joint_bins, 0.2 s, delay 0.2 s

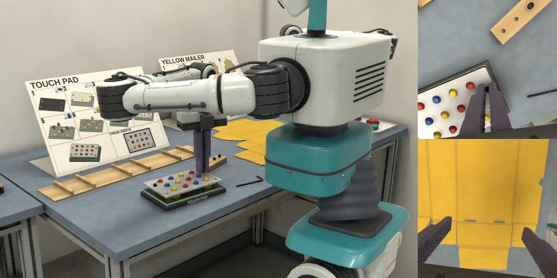R joints 102 82 -92 128 -83 97 -31, 331 -347 949, 0 0 -100, -97 23 0, 126. L joints 83 29 -88 119 85 -92 -118, 350 73 876, 0 -1 -100, -47 -89 1, 8. Torso joints 333. Base. Camera -446 1027 1354, 60 -74 -30, -78 -63 0

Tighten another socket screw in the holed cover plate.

128 128 128 128 128 128 128 250 132 128 125 128 130 130 141 30 127 128 128 128
